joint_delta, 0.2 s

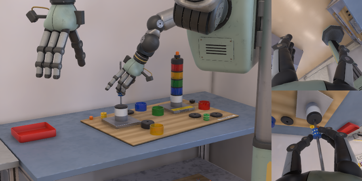R joints 90 68 -111 119 -46 -31 48, 548 -307 158, 52 4 -85, 9 99 11, 21, tips 0 -19 145, 23 12 145, 0 20 147, -23 78 145. L joints 14 130 -6 127 -72 36 -144, 338 446 405, 0 0 -100, 0 -100 0, 126, tips 0 76 145, 23 -74 147, 0 -74 147, -23 -74 147. Torso joints 797. Base. Camera -246 1357 608, 39 -89 -24, -92 -40 0

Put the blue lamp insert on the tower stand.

R459491483474568485459485t500507497i500500500m500489497r500500500 L500501500500500501500500 B500500500
